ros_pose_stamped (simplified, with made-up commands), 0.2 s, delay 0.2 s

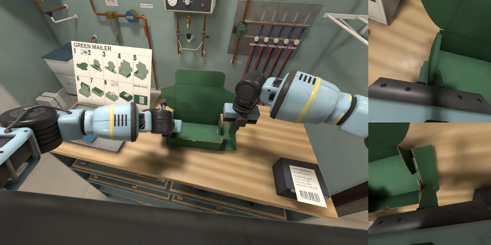R 507 -148 949, 0 0 -100, -3 -100 0, 0. L 553 109 884, 58 -1 -82, -2 -100 0, 9. Base. Head 6 49. Camera 122 8 1414, 66 7 -75, 10 -100 0
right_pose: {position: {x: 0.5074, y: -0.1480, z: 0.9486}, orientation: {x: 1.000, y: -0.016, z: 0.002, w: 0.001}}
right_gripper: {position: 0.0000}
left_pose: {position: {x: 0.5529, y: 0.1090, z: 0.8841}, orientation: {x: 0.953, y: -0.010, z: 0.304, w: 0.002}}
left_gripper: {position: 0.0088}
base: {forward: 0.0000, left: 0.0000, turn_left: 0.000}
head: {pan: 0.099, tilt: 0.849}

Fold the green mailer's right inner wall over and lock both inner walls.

right_pose: {position: {x: 0.5085, y: -0.1603, z: 0.9619}, orientation: {x: 1.000, y: -0.016, z: 0.000, w: 0.000}}
right_gripper: {position: 0.0004}
left_pose: {position: {x: 0.5552, y: 0.1099, z: 0.8749}, orientation: {x: 0.948, y: -0.007, z: 0.317, w: -0.004}}
left_gripper: {position: 0.0046}
base: {forward: -0.0001, left: 0.0001, turn_left: 0.000}
